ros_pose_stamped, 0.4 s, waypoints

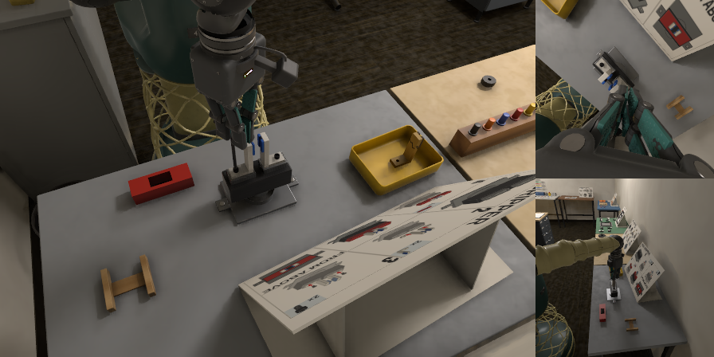R 696 -23 198, -1 -2 -100, 60 -80 1, 4. Camera 1069 -88 601, -55 17 -81, 30 96 0
pose: {position: {x: 0.6963, y: -0.0226, z: 0.1976}, orientation: {x: 0.949, y: 0.315, z: -0.005, w: 0.006}}
gripper: {position: 0.0042}

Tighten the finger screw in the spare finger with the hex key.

pose: {position: {x: 0.6963, y: -0.0226, z: 0.1956}, orientation: {x: 0.949, y: 0.315, z: -0.006, w: 0.006}}
gripper: {position: 0.0000}
